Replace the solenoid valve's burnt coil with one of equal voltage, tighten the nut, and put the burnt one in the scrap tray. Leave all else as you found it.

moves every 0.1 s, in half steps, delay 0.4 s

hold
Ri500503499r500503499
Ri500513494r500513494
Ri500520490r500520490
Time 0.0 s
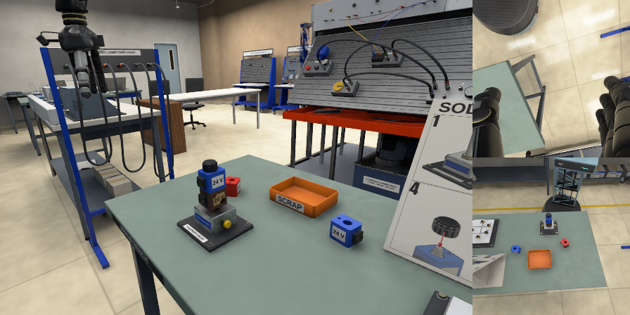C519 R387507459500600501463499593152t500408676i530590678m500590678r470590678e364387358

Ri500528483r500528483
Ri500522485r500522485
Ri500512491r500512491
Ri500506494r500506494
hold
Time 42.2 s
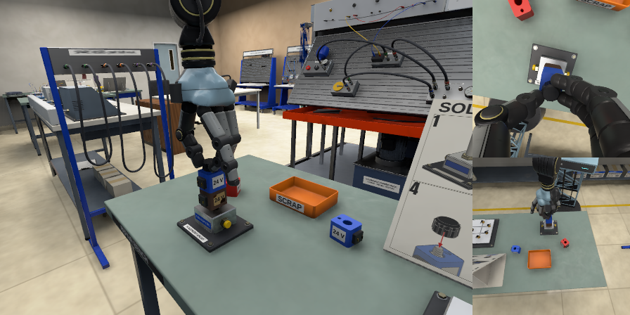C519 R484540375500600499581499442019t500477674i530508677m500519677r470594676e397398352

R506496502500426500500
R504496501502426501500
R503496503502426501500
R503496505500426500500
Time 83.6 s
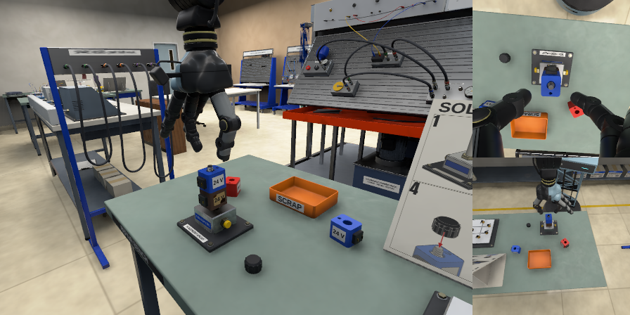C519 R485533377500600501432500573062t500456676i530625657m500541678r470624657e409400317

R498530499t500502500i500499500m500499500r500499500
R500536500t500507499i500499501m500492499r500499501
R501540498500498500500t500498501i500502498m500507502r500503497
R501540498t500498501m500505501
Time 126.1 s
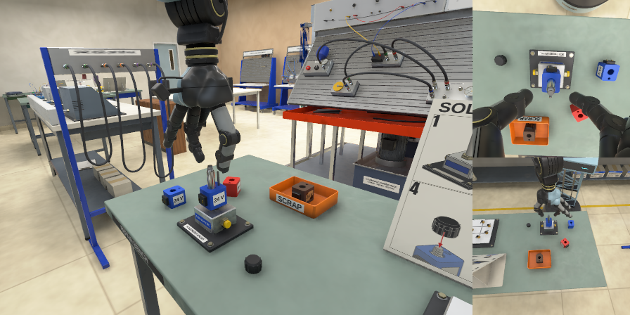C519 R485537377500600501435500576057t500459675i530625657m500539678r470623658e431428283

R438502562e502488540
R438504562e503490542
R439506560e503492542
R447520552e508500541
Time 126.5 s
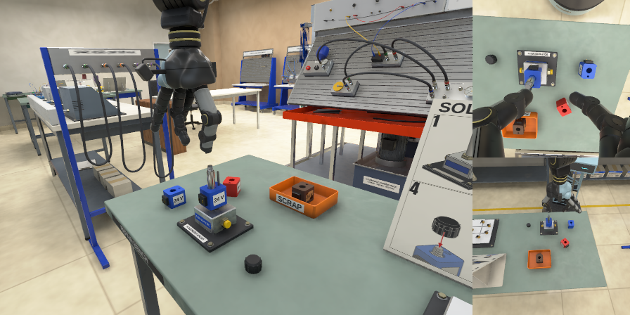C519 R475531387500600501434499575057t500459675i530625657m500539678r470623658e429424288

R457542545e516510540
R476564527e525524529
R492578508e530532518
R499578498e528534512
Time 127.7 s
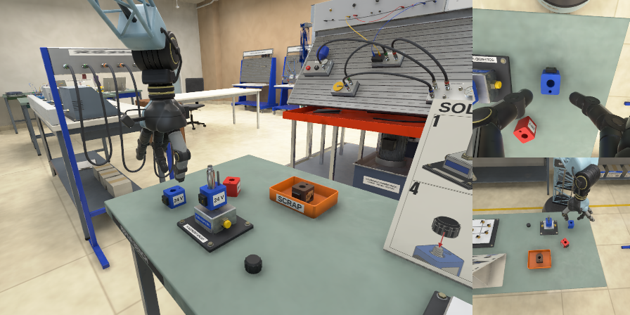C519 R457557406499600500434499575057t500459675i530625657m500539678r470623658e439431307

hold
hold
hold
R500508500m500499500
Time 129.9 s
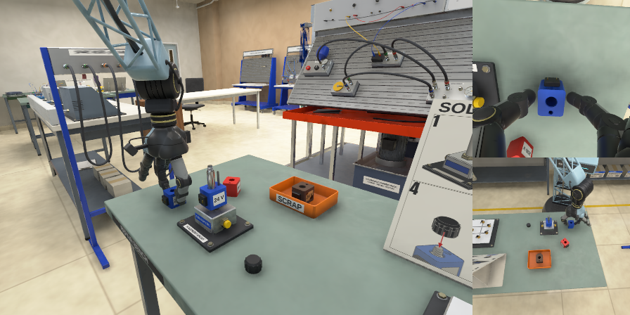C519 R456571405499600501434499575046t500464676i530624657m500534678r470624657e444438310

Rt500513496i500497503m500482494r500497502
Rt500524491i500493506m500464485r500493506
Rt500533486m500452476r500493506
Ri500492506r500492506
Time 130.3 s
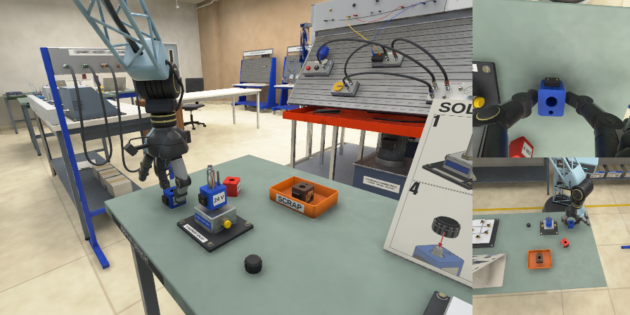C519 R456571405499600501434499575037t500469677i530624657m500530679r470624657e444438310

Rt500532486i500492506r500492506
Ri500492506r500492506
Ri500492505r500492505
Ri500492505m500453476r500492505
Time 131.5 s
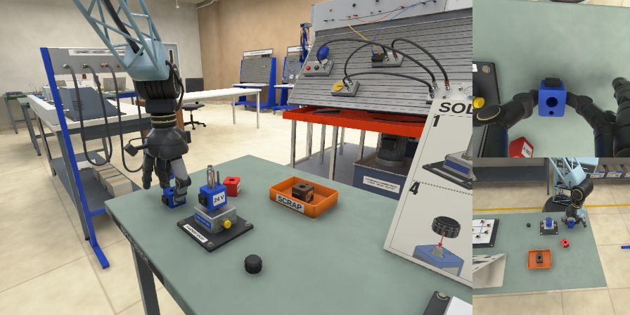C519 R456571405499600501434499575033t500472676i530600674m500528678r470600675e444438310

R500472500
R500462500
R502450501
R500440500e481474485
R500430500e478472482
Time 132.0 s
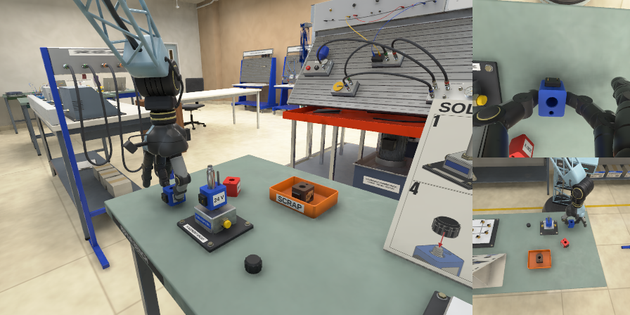C519 R456569405499600501434499575033t500472676i530600675m500528678r470599675e443437310

R500422500e474468481
R499416498e470464482
R499414498e468462481
R503416495e468466481
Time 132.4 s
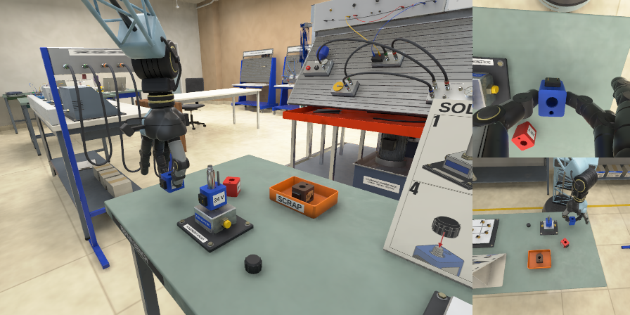C519 R456558405500600501434499575033t500472676i530600675m500528678r470599675e440432307

R511418490e470470480
R527434476e479482472
R544454460e487492463
R558476447e492502459
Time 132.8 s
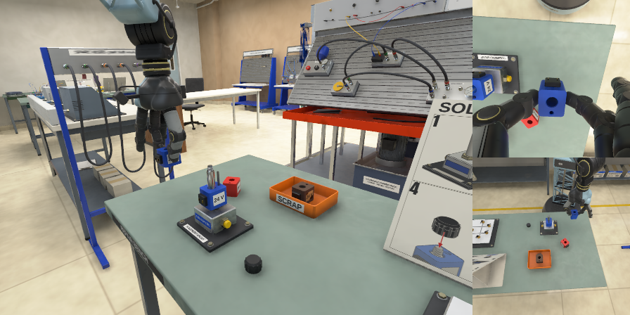C519 R456541405500600501434499575033t500472676i530600675m500528678r470599675e433424303

R559486441e497508458
R561492442e498512460
R563492442e499512465
R559494443e499512467
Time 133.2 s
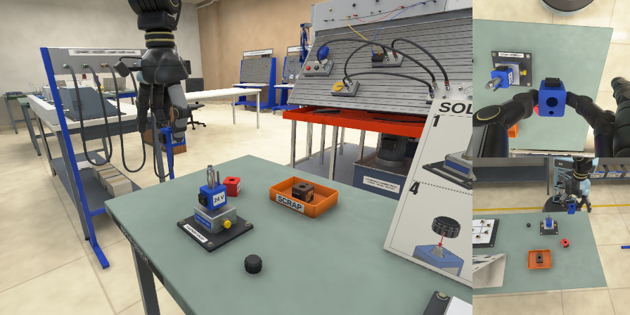C519 R463528398500600501434499575033t500472675i530600675m500528678r470599675e428420297

R554494446e500510469
R545500454501502498500e500510475
R537508462e503510482
R522518479e506512491
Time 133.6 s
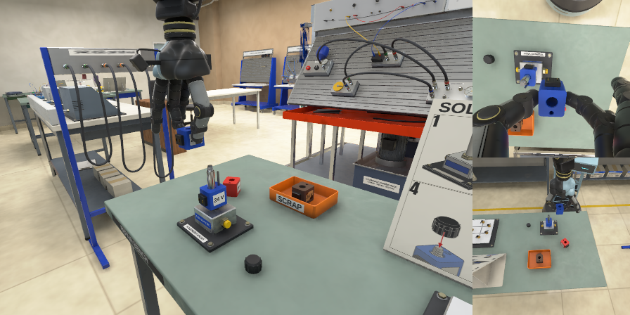C519 R474527388499600501434499575033t500472675i530600675m500528678r470599675e428422288

R510524492498500499500e508512500
R502522499
R500512500
R498504499
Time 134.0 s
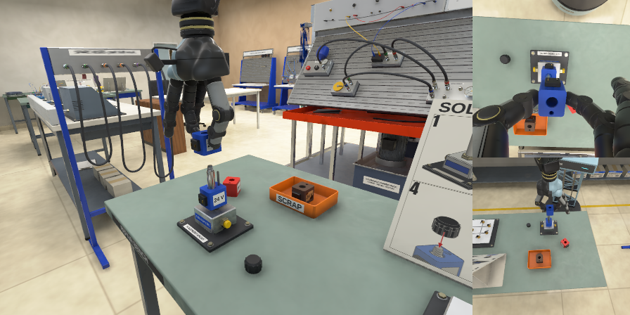C519 R484527378499600501435499576033t500472675i530600675m500528678r470599675e428425282

hold
R499498502
hold
hold
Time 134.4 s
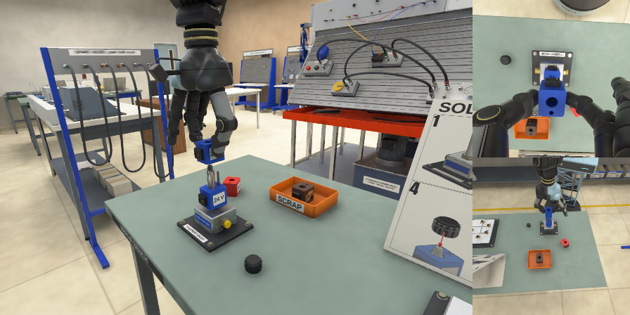C519 R486532377499600500435499576033t500472675i530600675m500528678r470599675e429427282

R500502500502500501500
R501508498
R502512499502500501500
R501512498
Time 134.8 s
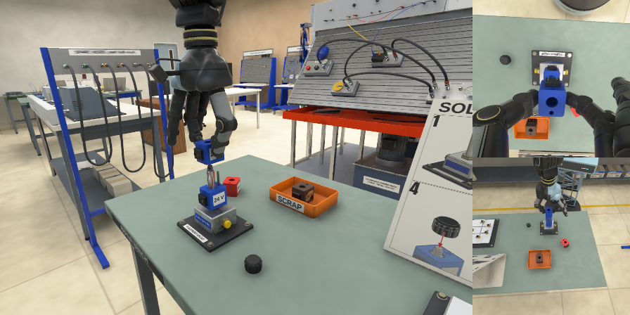C519 R485532377500600500435499576033t500472675i530600675m500528678r470599675e430427282

R500512500
R498512499
R500510500
R500510500
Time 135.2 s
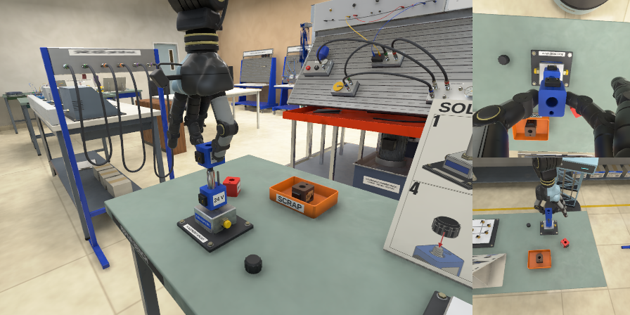C519 R486534377499600502435498576033t500472675i530600675m500528678r470599675e430428282

R500508500
R499508502
R500508500
R501510498
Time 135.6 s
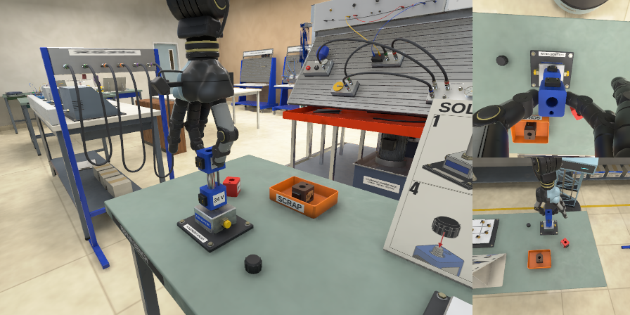C519 R486536377499600502435498576033t500472675i530600675m500528678r470599675e431429282

R501510498
R500508500
hold
hold
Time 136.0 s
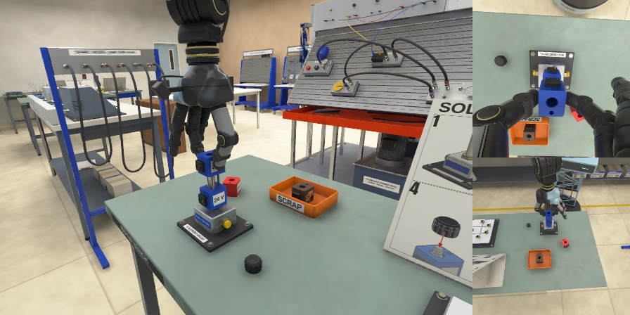C519 R486539377499600502435498576033t500472675i530600675m500528678r470599675e432430282

R502498499
R502498501
hold
R502504501e505508495
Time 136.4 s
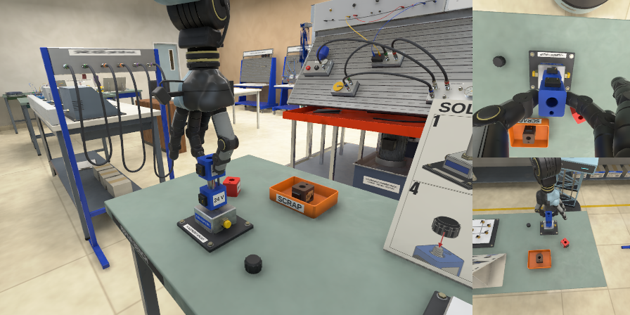C519 R486540377499600502435498576033t500472675i530600675m500528678r470599675e432430282

R502510499
R502514501
R502514501
R502516499
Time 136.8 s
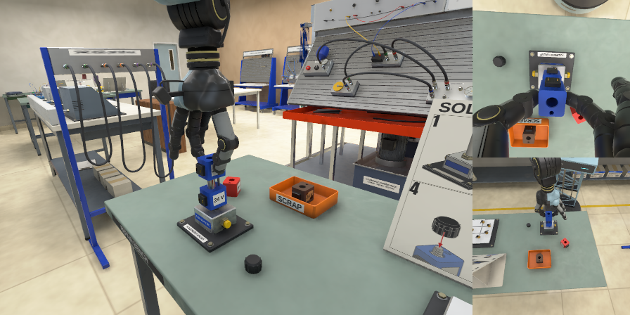C519 R486540377499600502435498576033t500472675i530600675m500528678r470599675e432430282

R502516499
R502514501
R502512499
R502510499
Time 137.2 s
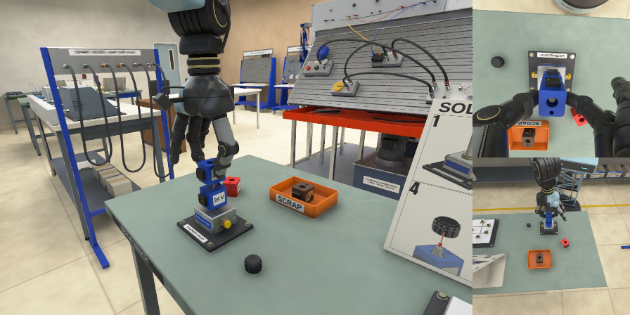C519 R486543377499600502434498576033t500472675i530600675m500528678r470599675e434432282

R502508501
R502506501
R502506501
hold
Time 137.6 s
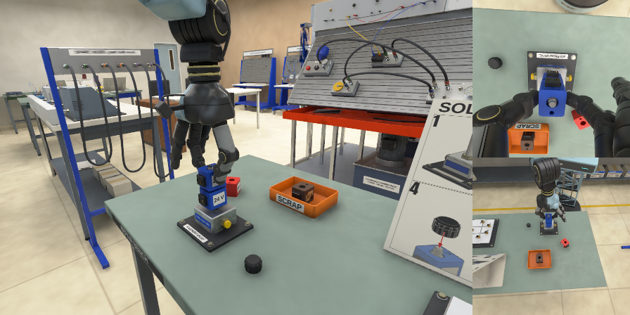C519 R486546376499600502434498576033t500472675i530600675m500528678r470599675e434433282

hold
R502502501
R502500501t500523491m500463484
Rt500508498m500486497
Rt500499500m500500501
Rm500501500
Rt500499500
hold
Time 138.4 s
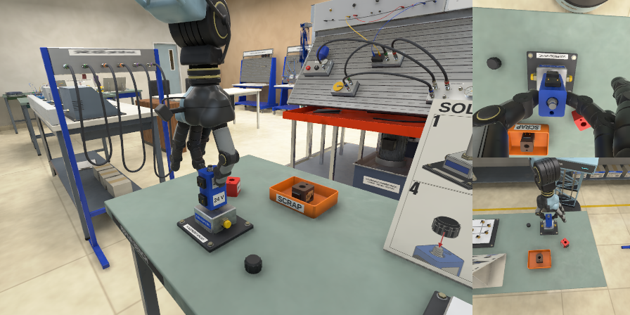C519 R486547376499600502434498576034t500471676i530600675m500529678r470599675e435434282

Rt500497500m500501500
Rt500492500i500508495m500505500r500508495
Rt500488500i500514491m500510500r500514491
Rt500491500i500515490m500508500r500519487
Rt500495500i500515489m500503500r500515489
Ri500512491r500512491
R498498499t500498500i500509493m500501500r500508494
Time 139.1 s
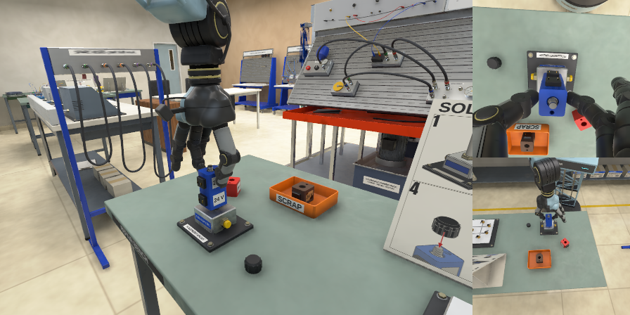C519 R486547377499600502435498576042t500468676i530601674m500532678r470600674e435434282

R499492502t500494500i500505496m500505500
R499484502498500499500t500491500m500508500
R502472501t500492500i500501499m500508500
R501464498r500501499e490486497
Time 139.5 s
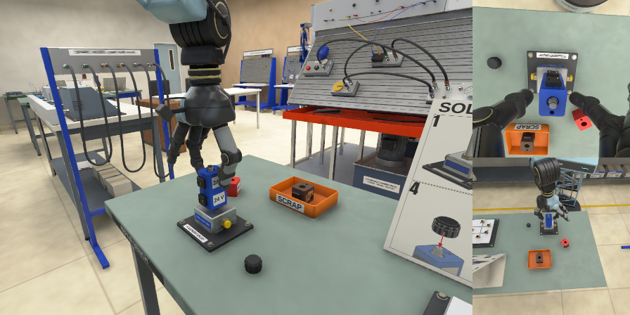C519 R486547377499600502435498576056t500459676i530619661m500539678r470620661e435434283

R501454498500496500500e487486494
R500450500500492500500e487486494
R499452502500486500500r500502498e489488495
R499460502500482500500e493494494
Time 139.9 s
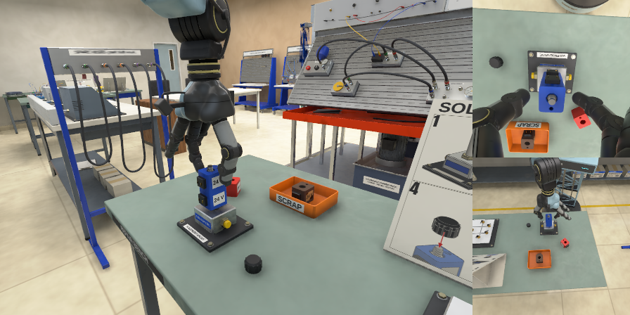C519 R486545377499600501435499576067t500454676i530624657m500544678r470623658e434432283

R500478500498486499500
Ri500502498
hold
Rr500503497
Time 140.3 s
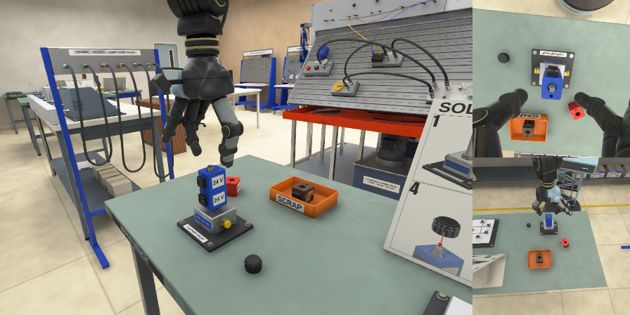C519 R486534377500600501430499572074t500451676i530623658m500548678r470623659e431429282

hold
hold
hold
hold
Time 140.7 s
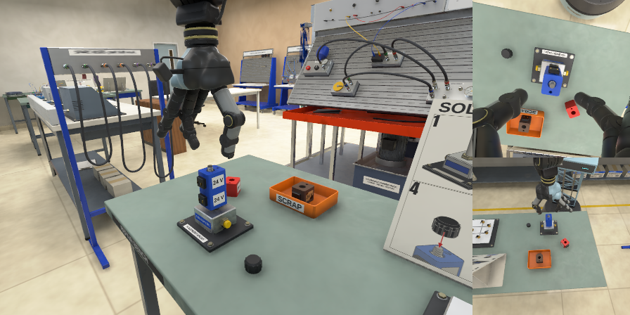C519 R486531377500600500426500567074t500450676i530623659m500548678r470623659e430428281

hold
Rt500497501i500501499m500502501
Rt500487503i500493505m500513502
Rt500476504i500483512m500525503
Rt500466501i500474516m500536500
Rt500470498i500479511m500526498
Ri500489504m500518496
Rt500489497i500499499m500508498
Rt500493498
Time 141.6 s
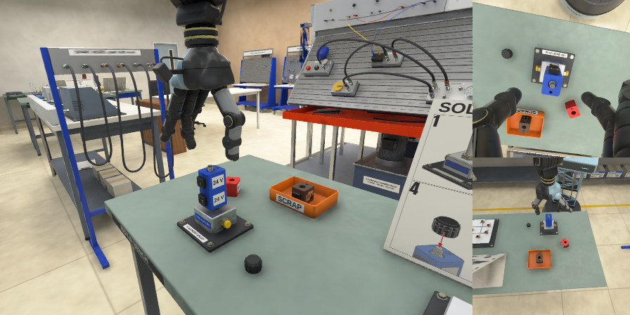C519 R486531377500600500426500567097t500440679i530613667m500560681r470622659e430428281

Rt500496499i500501499
R501500498500498500500t500502500i500496500m500496500r500502498
R502502494500496500500t500507500i500492500m500492500
R504502491500492500500t500510500i500490500m500490500
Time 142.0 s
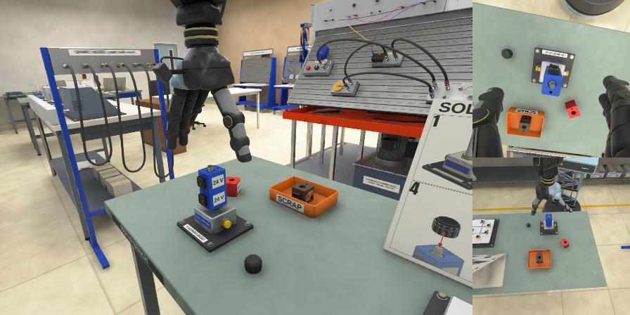C519 R486531377500600500426500567152t500410677i530590679m500590678r470622659e430428281

R507500487500488500500t500510499i500490499m500490499
R510500484500482500500t500509499i500490499m500489499
R511502480500478500500t500508499i500490499m500489499
R513502474502474501500t500507500i500490500m500489500
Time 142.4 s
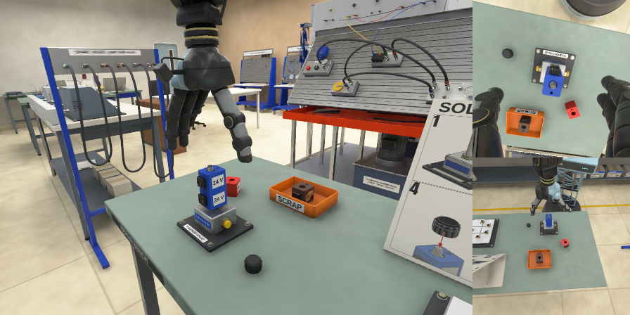C519 R486532376500600500425500566148t500413677i530585679m500584679r470622660e430429281

R516502471500470500500t500507500i500489500m500490500
R521500468500466500500t500507500i500489500m500489500e506526470
R521502468500464500500t500508499i500488500m500489500e508530469
R521504466500464500500t500508499i500489500m500489500
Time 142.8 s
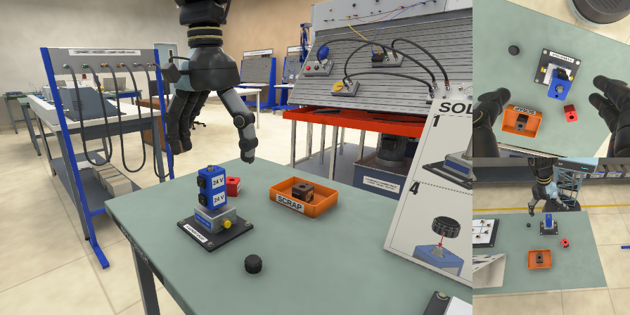C519 R489532372500600500416500555124t500424676i530572678m500570678r470621660e431430278

R522502464500464500500t500509499i500489500m500488500
R522502464500464500500t500509500i500489500m500488500
R522500464500464500500t500510500i500488500m500488500
R519500466498464499500t500510500i500488500m500488500e502524476
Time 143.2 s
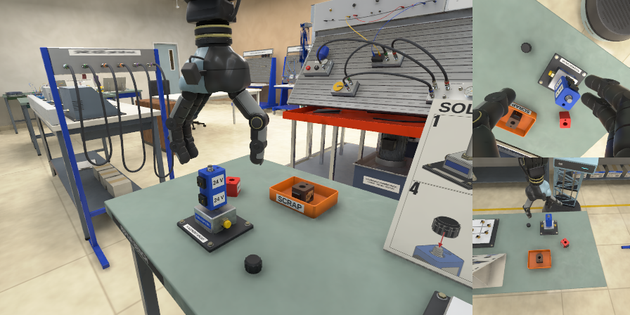C519 R493532366499600501405499532102t500432676i530558678m500557678r470621660e432436272

R521502466498464499500t500510500i500490500m500495500
R521504466500464500500t500510500i500495500m500495500
R520502464500464500500t500511500i500497500
R517508465500464500500t500512500
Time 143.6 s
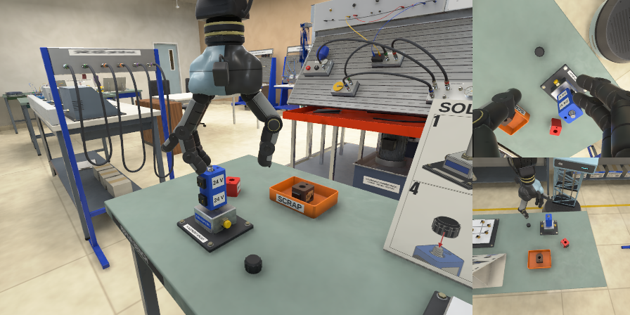C519 R497532359499600501400499509082t500440676i530547678m500545678r470621660e432440266

R518522470500464500500t500503500i500497500m500497500e504532478
R514544477500470500500t500511498i500489498m500489498r500500499e511540482
R509566488499482498500t500501500i500499500m500499500r500503497e516542488
R502582499499490498500e518542494
